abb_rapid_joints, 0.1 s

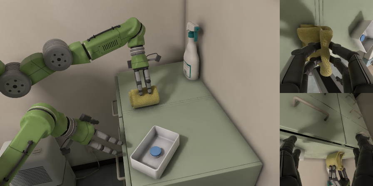R joints -34 -33 69 87 148 100 60, 473 66 0, 53 35 -77, -55 84 0, 126, tips 18 -74 147, 18 74 147, -18 74 147, -18 -74 147. L joints 15 45 49 6 80 -134 130, 654 231 45, 0 -50 -87, -1 -87 50, 4, tips 19 8 147, 18 -12 147, -18 -12 146, -18 9 147. Torso joints 600. Camera 583 -473 556, 6 80 -59, 98 -15 -11
T_ROB_R: MoveAbsJ [-34.2,-33.0,68.7,87.0,148.5,100.3,59.8], vmax, fine, tool0;
T_ROB_R: g_MoveTo 126.1;
T_ROB_R: Set_thumb [18.1,-74.3,146.9];
T_ROB_R: Set_index [18.4,73.6,147.1];
T_ROB_R: Set_middle [-18.4,74.3,146.9];
T_ROB_R: Set_ring [-18.4,-73.5,147.1];
T_ROB_L: MoveAbsJ [15.5,45.5,48.8,5.5,79.8,-134.1,130.3], vmax, fine, tool0;
T_ROB_L: g_MoveTo 3.9;
T_ROB_L: Set_thumb [18.6,8.3,147.3];
T_ROB_L: Set_index [18.4,-11.6,146.7];
T_ROB_L: Set_middle [-18.4,-11.8,146.4];
T_ROB_L: Set_ring [-18.4,8.8,147.4];
Set_torso [599.7];

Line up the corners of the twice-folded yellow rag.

T_ROB_R: MoveAbsJ [-34.2,-33.2,69.6,86.6,148.3,100.6,59.6], vmax, fine, tool0;
T_ROB_R: Set_thumb [18.1,-74.2,147.0];
T_ROB_R: Set_index [18.4,74.2,147.2];
T_ROB_R: Set_middle [-18.4,74.2,146.9];
T_ROB_R: Set_ring [-18.4,-74.2,147.2];
T_ROB_L: MoveAbsJ [15.2,45.2,48.6,7.3,81.4,-136.0,132.6], vmax, fine, tool0;
T_ROB_L: g_MoveTo 0.0;
T_ROB_L: Set_thumb [18.5,-23.7,126.7];
T_ROB_L: Set_index [18.4,31.2,117.3];
T_ROB_L: Set_middle [-18.4,29.8,117.7];
T_ROB_L: Set_ring [-18.4,-34.0,115.6];
Set_torso [596.7];
